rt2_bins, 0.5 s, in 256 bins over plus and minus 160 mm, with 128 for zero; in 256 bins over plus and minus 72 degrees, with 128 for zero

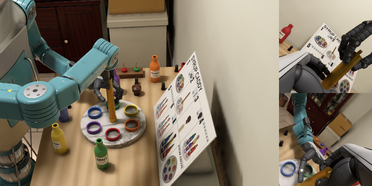R 417 116 205, 0 0 -100, -22 97 0, 18, tips 15 29 124, 21 62 125, 4 62 126. L 416 120 133, 48 -87 -5, -87 -48 0, 36, tips 15 -21 124, 21 -72 125, 4 -72 125. Base. Camera 790 -874 1026, -20 74 -64, 97 23 -4

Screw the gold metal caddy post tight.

0 128 129 129 128 128 98 248 129 131 126 128 126 127 127 127 128 128 128 128 128 128 128 159 128 128 128 128 128 128 128 128 128 128 128 128
